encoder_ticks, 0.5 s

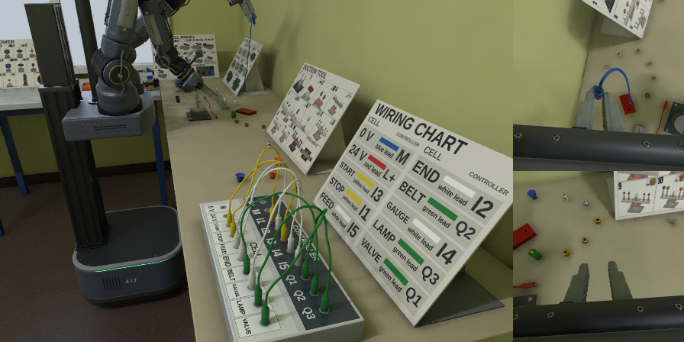R joints -24 22 -11 146 39 -38 -32, 409 -168 922, 72 -3 -69, -5 -100 0, 26. L joints -10 49 58 50 -62 86 -37, 597 -31 1196, 40 -22 -89, -91 -15 -38, 11. Torso joints 502. Base. Camera 218 -1594 1267, 22 88 -42, 97 -25 0
1778,2302,1927,3708,2488,1612,1685,26,1930,2606,2711,2617,1338,3026,1627,11,502,0,0,2048

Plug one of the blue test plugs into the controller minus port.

1779,2302,1927,3708,2488,1613,1685,26,1872,2580,2715,2672,1312,3045,1703,0,502,0,0,2048
